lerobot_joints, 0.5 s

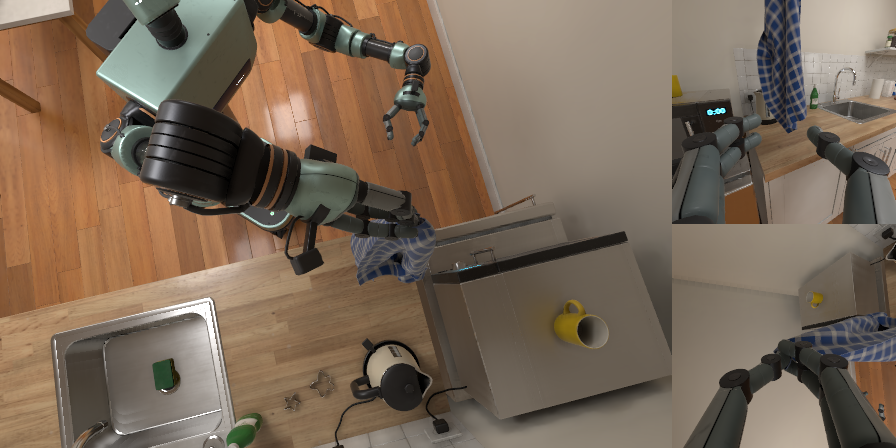R joints 122 0 37 19 -99 163, 659 -160 820, 82 32 -47, -37 -33 -87, 0, tips 0 0 144, 12 2 146, -12 4 147. L joints 18 29 92 111 -71 17, 575 183 269, 34 -94 -1, -94 -33 -7, 50, tips 0 34 145, 12 -33 147, -12 -33 147. Torso joints 810. Camera 627 -266 1225, -9 14 -99, 85 52 0
{"right_j1.pos": 122.4, "right_j2.pos": -0.2, "right_j3.pos": 37.4, "right_j4.pos": 18.7, "right_j5.pos": -99.0, "right_j6.pos": 163.1, "right_grip.pos": 0, "right_thumb_x.pos": 0.0, "right_thumb_y.pos": 0.0, "right_thumb_z.pos": 144.4, "right_index_x.pos": 11.5, "right_index_y.pos": 1.7, "right_index_z.pos": 145.8, "right_middle_x.pos": -11.5, "right_middle_y.pos": 4.3, "right_middle_z.pos": 146.9, "left_j1.pos": 18.3, "left_j2.pos": 28.8, "left_j3.pos": 91.6, "left_j4.pos": 111.4, "left_j5.pos": -71.1, "left_j6.pos": 16.8, "left_grip.pos": 40, "left_thumb_x.pos": 0.0, "left_thumb_y.pos": 34.2, "left_thumb_z.pos": 145.3, "left_index_x.pos": 11.5, "left_index_y.pos": -32.9, "left_index_z.pos": 146.9, "left_middle_x.pos": -11.5, "left_middle_y.pos": -32.9, "left_middle_z.pos": 146.9, "t1.pos": 809.6}

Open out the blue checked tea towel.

{"right_j1.pos": 122.5, "right_j2.pos": -0.3, "right_j3.pos": 37.3, "right_j4.pos": 18.7, "right_j5.pos": -98.9, "right_j6.pos": 166.3, "right_grip.pos": 0, "right_thumb_x.pos": 0.0, "right_thumb_y.pos": 31.4, "right_thumb_z.pos": 119.9, "right_index_x.pos": 11.5, "right_index_y.pos": -23.7, "right_index_z.pos": 129.8, "right_middle_x.pos": -11.5, "right_middle_y.pos": -22.7, "right_middle_z.pos": 129.9, "left_j1.pos": 18.3, "left_j2.pos": 28.8, "left_j3.pos": 91.6, "left_j4.pos": 111.4, "left_j5.pos": -71.1, "left_j6.pos": 16.8, "left_grip.pos": 40, "left_thumb_x.pos": 0.0, "left_thumb_y.pos": 34.0, "left_thumb_z.pos": 145.3, "left_index_x.pos": 11.5, "left_index_y.pos": -33.2, "left_index_z.pos": 147.0, "left_middle_x.pos": -11.5, "left_middle_y.pos": -33.2, "left_middle_z.pos": 147.0, "t1.pos": 809.6}
